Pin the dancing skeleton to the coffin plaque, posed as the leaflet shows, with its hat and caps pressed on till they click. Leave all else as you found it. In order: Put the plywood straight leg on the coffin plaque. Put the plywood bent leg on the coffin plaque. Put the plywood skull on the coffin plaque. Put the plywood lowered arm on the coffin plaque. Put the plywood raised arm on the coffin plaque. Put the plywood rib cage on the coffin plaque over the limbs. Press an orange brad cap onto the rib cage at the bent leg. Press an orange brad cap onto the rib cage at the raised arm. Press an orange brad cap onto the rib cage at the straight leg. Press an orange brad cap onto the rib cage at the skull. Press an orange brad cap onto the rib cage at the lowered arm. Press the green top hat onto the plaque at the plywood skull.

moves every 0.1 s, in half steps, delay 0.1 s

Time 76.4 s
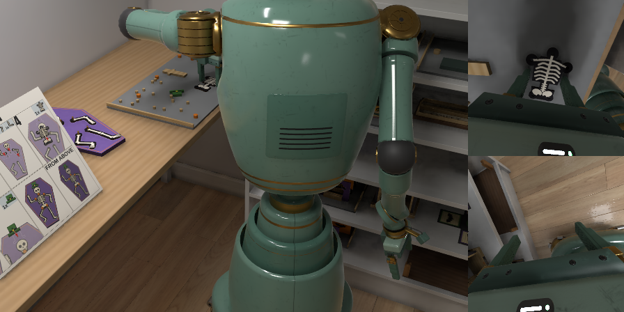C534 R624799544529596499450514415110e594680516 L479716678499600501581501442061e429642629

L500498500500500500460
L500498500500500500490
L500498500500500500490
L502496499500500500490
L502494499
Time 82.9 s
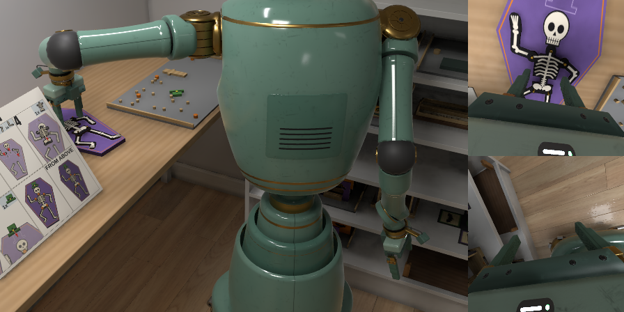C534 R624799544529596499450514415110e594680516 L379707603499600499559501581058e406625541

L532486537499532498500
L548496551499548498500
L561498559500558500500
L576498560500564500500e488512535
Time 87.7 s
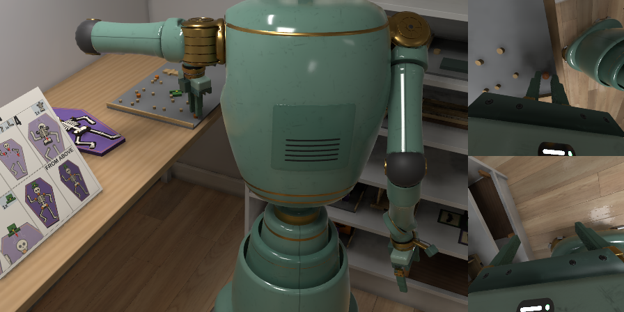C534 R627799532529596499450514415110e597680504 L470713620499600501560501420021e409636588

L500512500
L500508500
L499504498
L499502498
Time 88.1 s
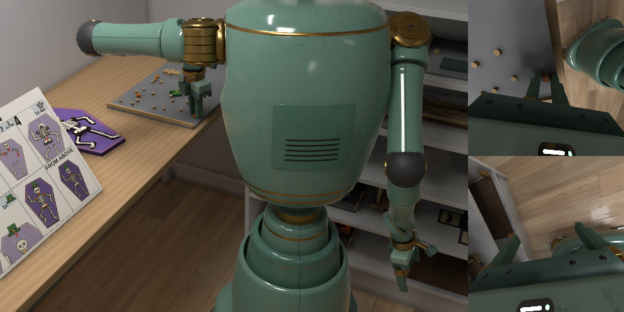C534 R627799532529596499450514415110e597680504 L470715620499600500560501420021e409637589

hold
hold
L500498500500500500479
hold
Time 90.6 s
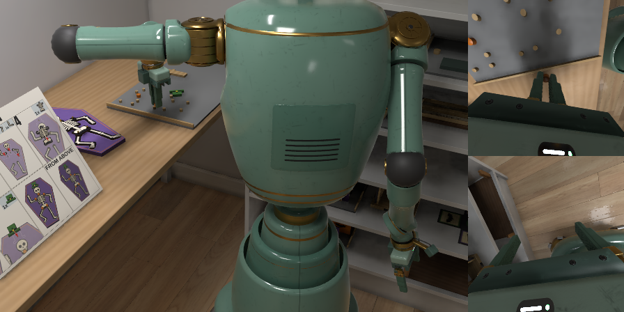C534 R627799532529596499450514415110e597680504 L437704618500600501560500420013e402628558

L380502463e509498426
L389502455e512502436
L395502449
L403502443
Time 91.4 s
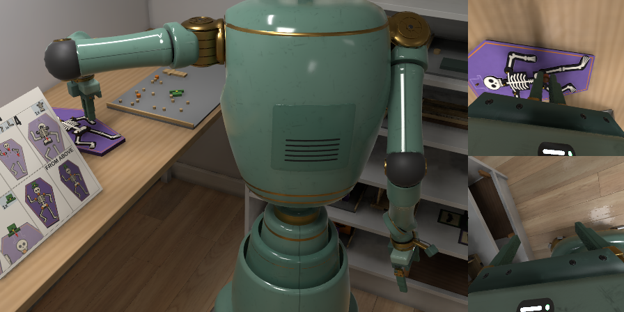C534 R627799532529596499450514415110e597680504 L393704598500600501560501420013e407626531

L477502472
L489508485
L497516495
L499516503
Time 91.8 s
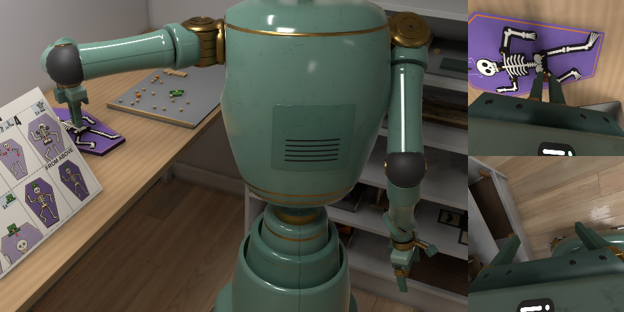C534 R627799532529596499450514415110e597680504 L387705591499600501560501420013e409627526

L499508503
hold
hold
hold
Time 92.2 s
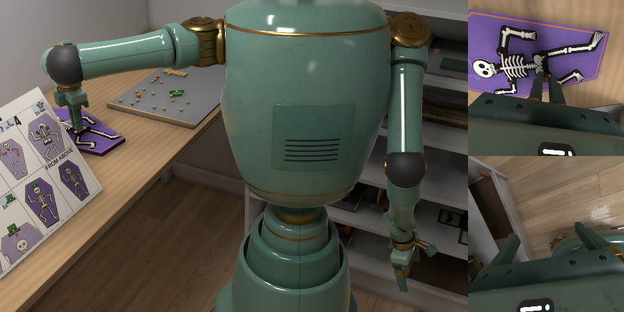C534 R627799532529596499450514415110e597680504 L386708591499600501560501420013e409627527

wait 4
L499504503
L499508503
L499510503
L499510503
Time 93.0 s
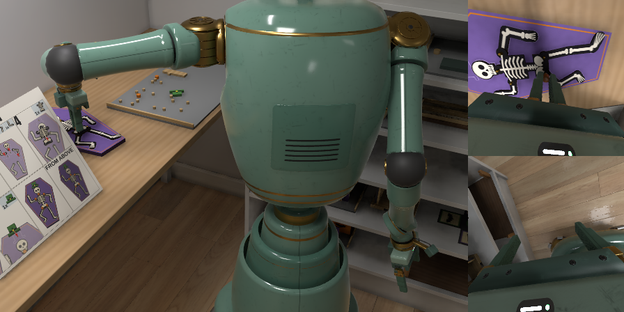C534 R627799532529596499450514415110e597680504 L386709591499600500560501420013e409627528

L500510500
L500510500
L500510500
L500508500
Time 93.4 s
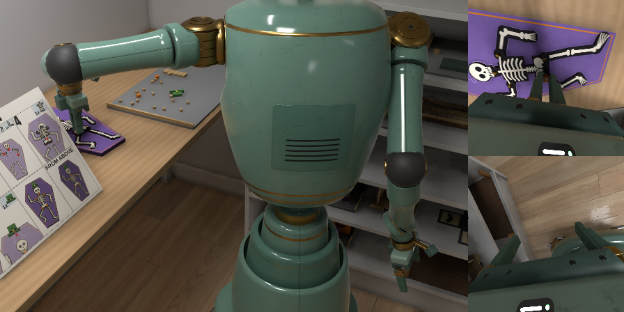C534 R627799532529596499450514415110e597680504 L386711592499600500560501420013e408628529

L502508499
L502512499
L502514499
hold
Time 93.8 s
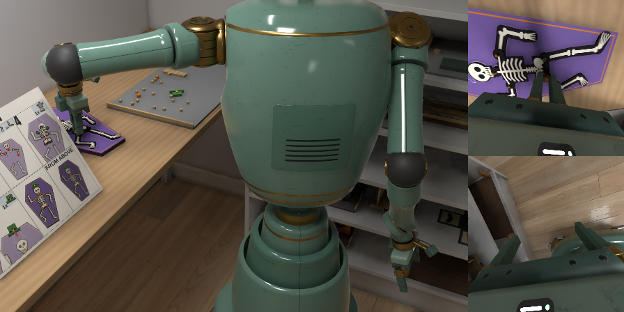C534 R627799532529596499450514415110e597680504 L386712592499600501560501420013e408628529

L502508499
L502504499e501506497
L503500501e501506497
L501496502
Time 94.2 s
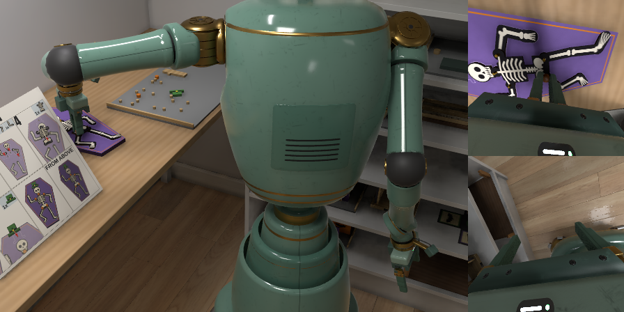C534 R627799532529596499450514415110e597680504 L386712592499600501560501420013e408628529

hold
hold
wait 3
L500498500
L502500499502500499515
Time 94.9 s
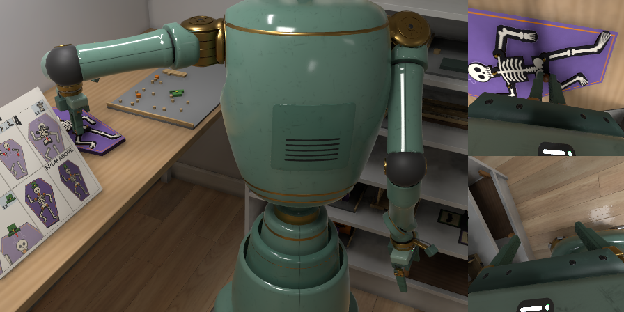C534 R627799532529596499450514415110e597680504 L386712592499600500560501420013e408628529

L502500499500500500508
L500498500
L500490500
L500478500
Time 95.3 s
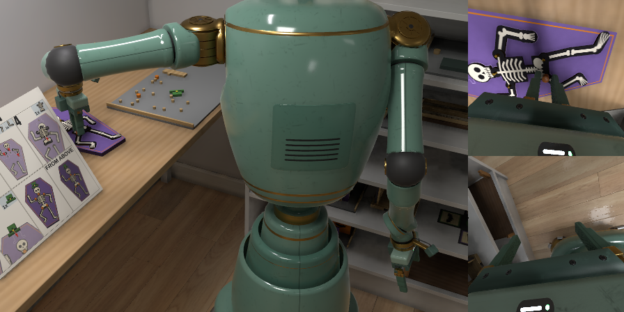C534 R627799532529596499450514415110e597680504 L386712592499600501560501420021e408628529

L505468509500498500500
L512464521500496500500
L525476541500490500500
L535490561500486500500e484500541
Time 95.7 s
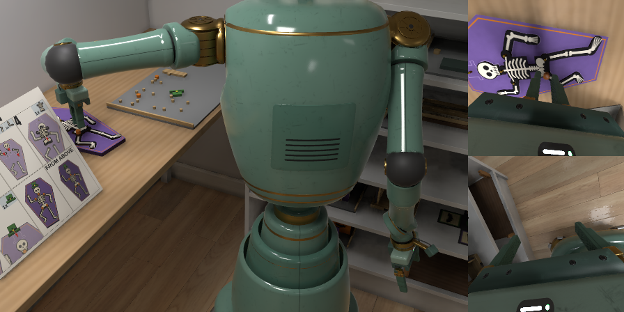C534 R627799532529596499450514415110e597680504 L387706594499600501562501421021e408627529

L546498580500482500500e480506562
L552500592500478500500e479506576
L558500598500474500500e482506586
L560498602500474500500
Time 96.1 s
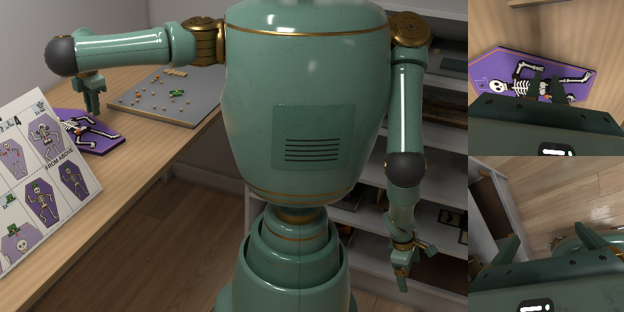C534 R627799532529596499450514415110e597680504 L397705609499600500571501430021e404627541

L564498604500474500500
L563498607502476499500
L560496602502476499500
L557498596500476500500
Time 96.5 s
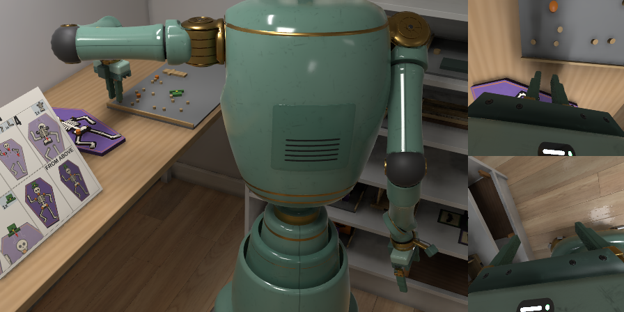C534 R627799532529596499450514415110e597680504 L410704631499600500583501445021e403629563

L548502583500480500500
L537508569502484499500
L524516546503488501500
L514522529e511502531
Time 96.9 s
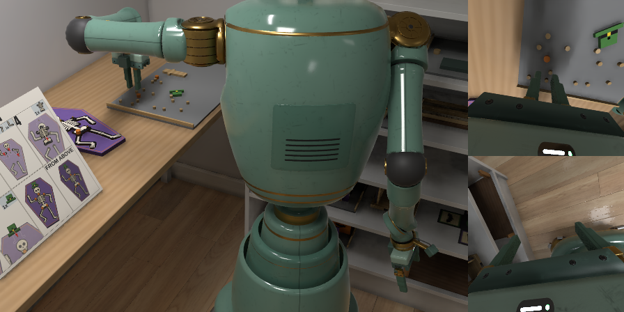C534 R627799532529596499450514415110e597680504 L420705649499600499591500458021e406631581

L507524512501498502500
L502522503
L500516500
L500508500
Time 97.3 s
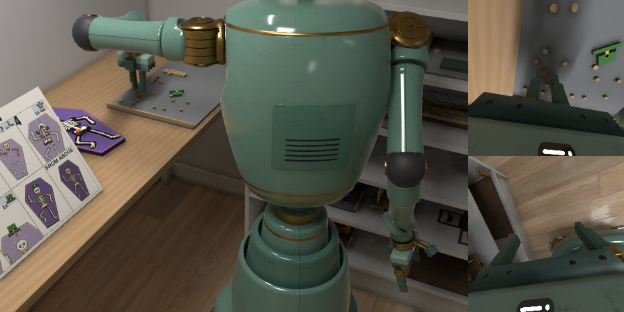C534 R627799532529596499450514415110e597680504 L422710653499600500592501461021e408632586

hold
hold
L499500498
hold
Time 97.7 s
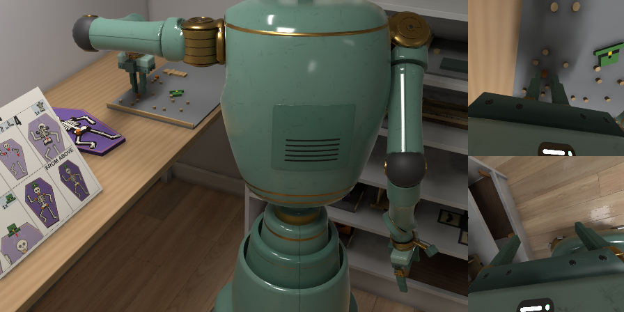C534 R627799532529596499450514415110e597680504 L422711653498600500592501461021e408633587

hold
hold
L498500501
L497504502
L494506501
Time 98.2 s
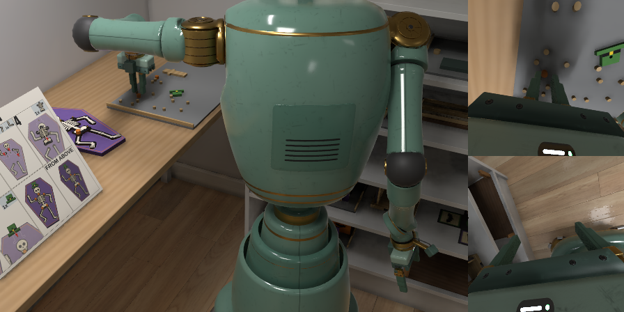C534 R627799532529596499450514415110e597680504 L422712653498600500592501461021e408633587

L496508500
L498510501
L501512502
L501510502
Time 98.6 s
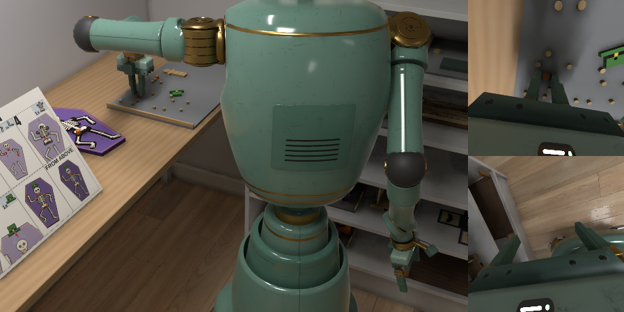C534 R627799532529596499450514415110e597680504 L421714654499600500592501460021e408633587

L500506500
hold
L501500497
L502500499502498499479
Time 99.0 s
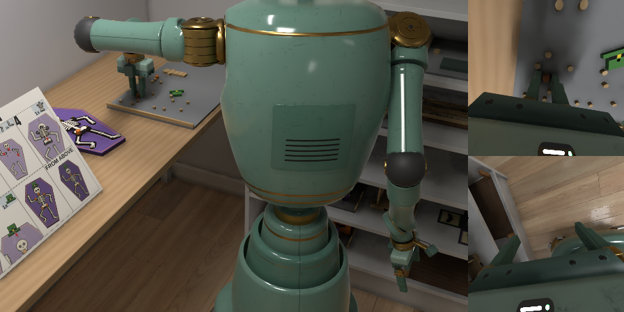C534 R627799532529596499450514415110e597680504 L421715654499600500592501460021e409634588

L500500500
L500500500499500498500
hold
hold
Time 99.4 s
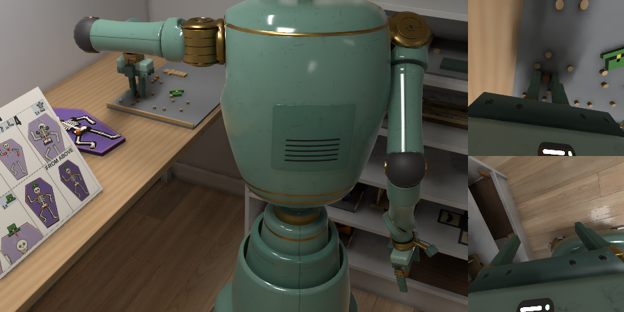C534 R627799532529596499450514415110e597680504 L421715654499600500592501461020e408634587

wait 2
L500496500
L500492500
hold
L499496498
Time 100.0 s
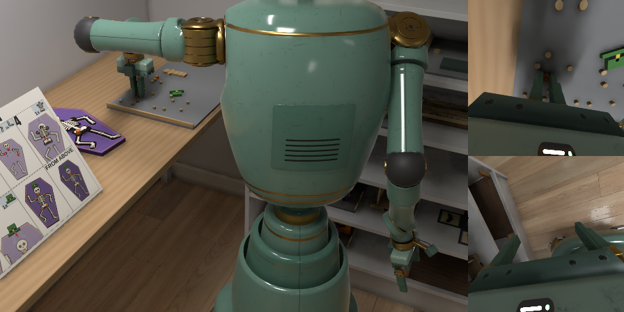C534 R627799532529596499450514415110e597680504 L421715654499600500592500461013e408634587

hold
hold
L502488499
L501476497
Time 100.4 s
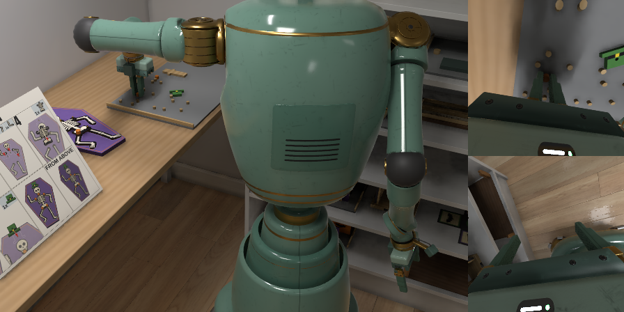C534 R627799532529596499450514415110e597680504 L421714654500600500592500461013e408634587

L496462493
L487454485
L471464468
L453480451
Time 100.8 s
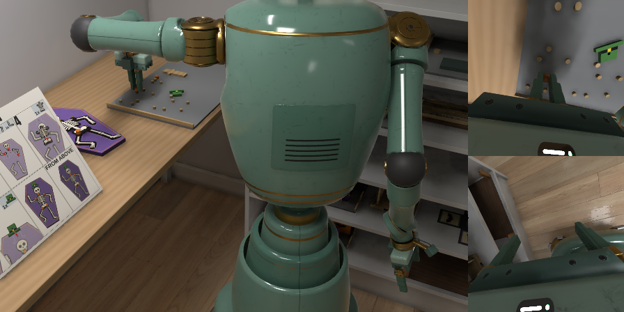C534 R627799532529596499450514415110e597680504 L420707652499600500592501461013e407632584

L436492433
L424498419
L416500410
L413500407
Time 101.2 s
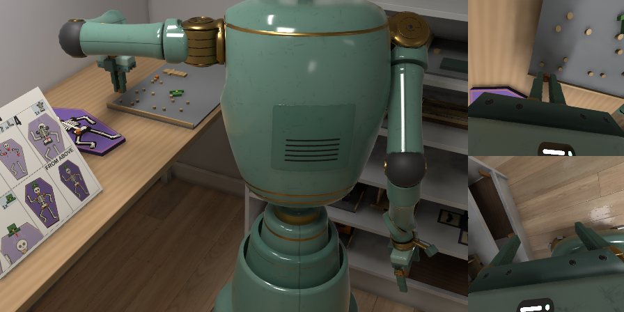C534 R627799532529596499450514415110e597680504 L407704639500600500592501461013e403630569

L414500409
L414504409
L411502408e504498431
L412500410
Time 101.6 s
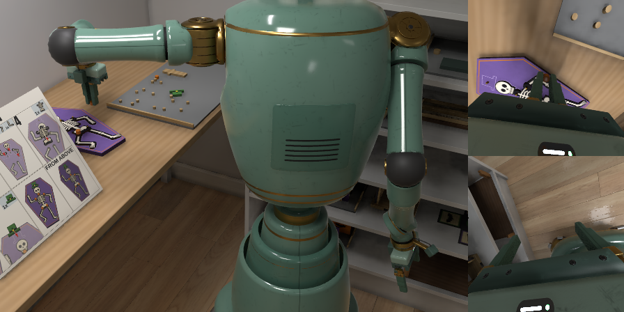C534 R627799532529596499450514415110e597680504 L389705620500600500592500461013e403627552

L423496422
L436496435
L455500457
L473504474501500502500
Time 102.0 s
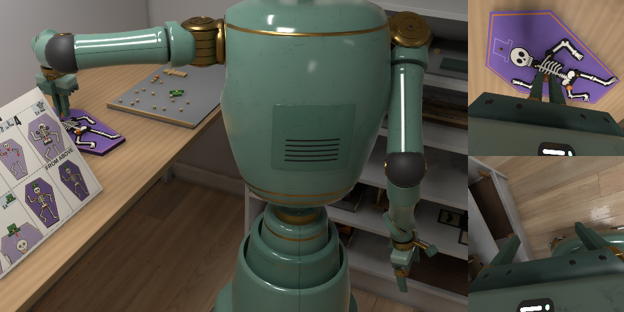C534 R627799532529596499450514415110e597680504 L372704603500600500592500461013e404627542

L489512488
L498518497
L501514502
L499506503
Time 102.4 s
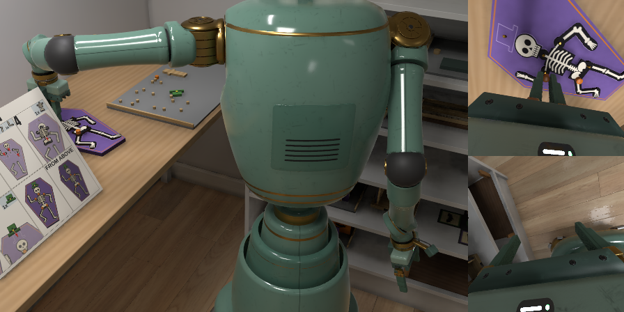C534 R627799532529596499450514415110e597680504 L369707599499600501592501461013e404627541

hold
L500500500
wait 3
L500502500
L500506500
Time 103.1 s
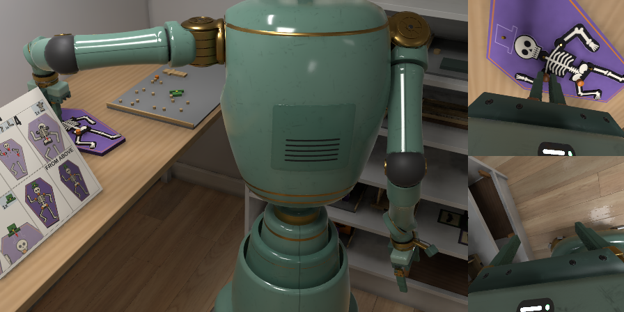C534 R627799532529596499450514415110e597680504 L368708600499600501592501461013e404627542

L500508500498500501500
L500508500
L500508500
L500510500
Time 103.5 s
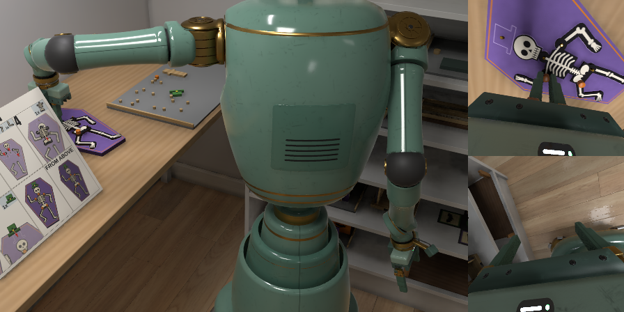C534 R627799532529596499450514415110e597680504 L368710600499600500592501461013e404627543

L500510500
L500510500
L500508500
L500512500
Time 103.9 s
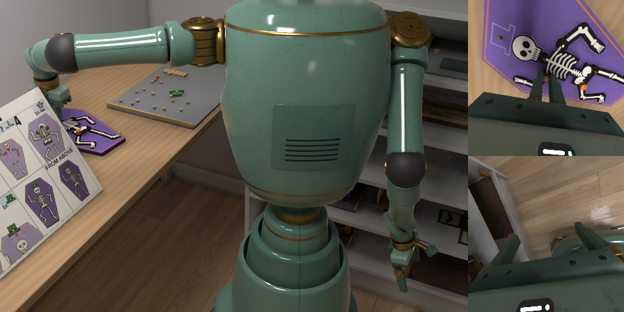C534 R627799532529596499450514415110e597680504 L368711600499600500592501461013e404628544

hold
L500512500
L500510500
L498506501
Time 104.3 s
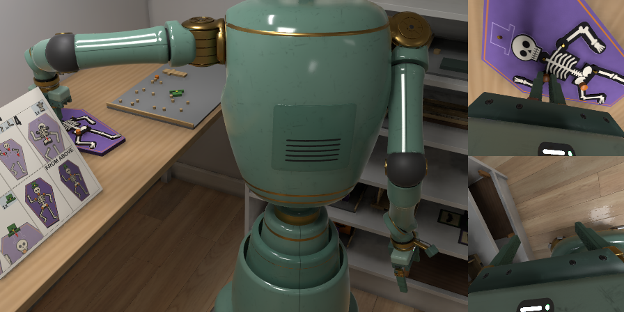C534 R627799532529596499450514415110e597680504 L368712600499600500592501461013e404628544

L498502501
L500498500
L500496500
hold
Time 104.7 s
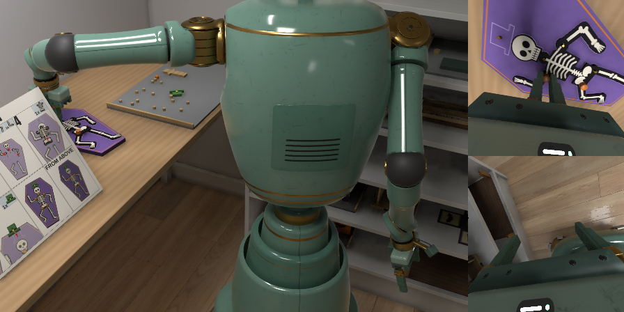C534 R627799532529596499450514415110e597680504 L368712600499600500592501461013e404628544

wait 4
L500498500
L500500500500500500514
L500500500500500500508
hold
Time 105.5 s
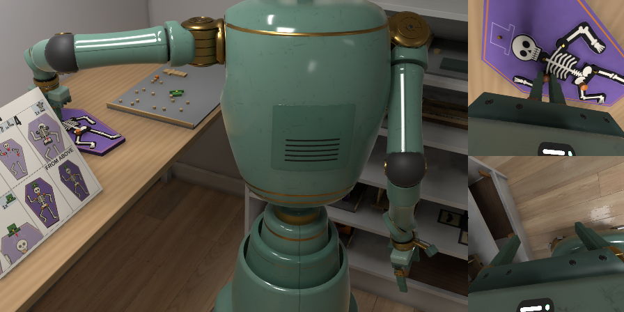C534 R627799532529596499450514415110e597680504 L368712600499600500592501461015e404628544

hold
L500498500
L500488500
L501474502
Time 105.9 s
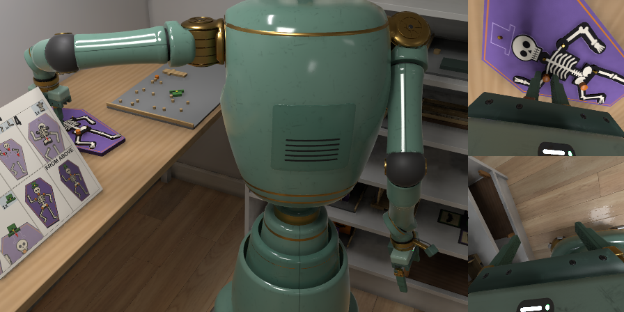C534 R627799532529596499450514415110e597680504 L368711600499600500592501461021e404628544

L509466511500498500500
L519466526e500504500
L535478549500496500500
L551490573500494500500
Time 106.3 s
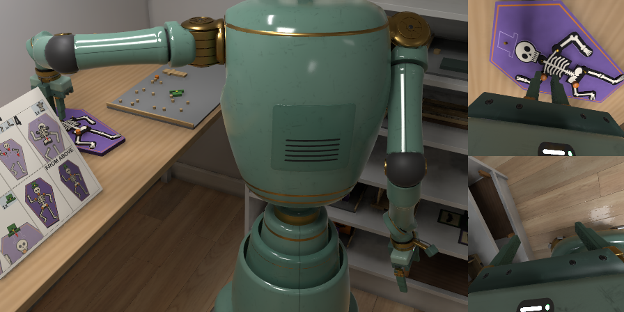C534 R627799532529596499450514415110e597680504 L371705603499600500592501462021e404627543

L565498590500492500500
L575498600500492500500
L580498604500492500500
L579500607499492498500
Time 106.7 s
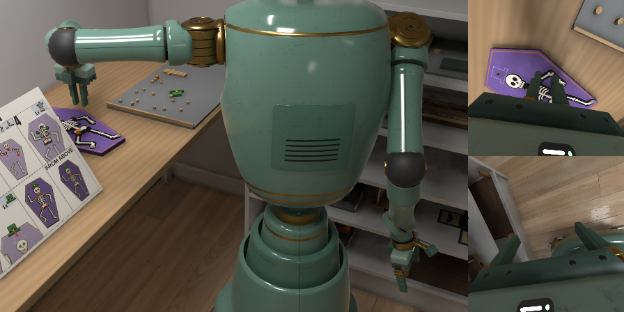C534 R627799532529596499450514415110e597680504 L385704623498600500594501467021e403628554

L579502607502490499500
L577502603502490499500
L577500603502492499500e520502597
L578500605500492500500
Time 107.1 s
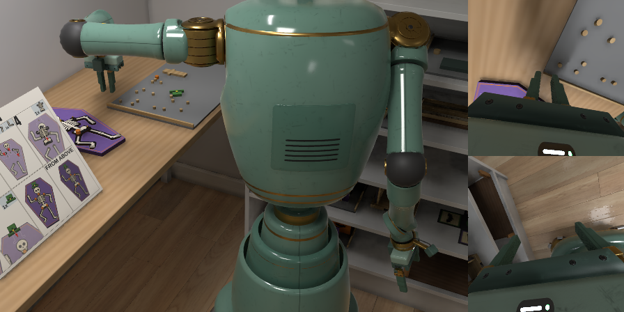C534 R627799532529596499450514415110e597680504 L402705645499600500597501474021e404630573

L578498608500492500500
L576504604500490500500
L574504605503492501500
L574504601503492501500
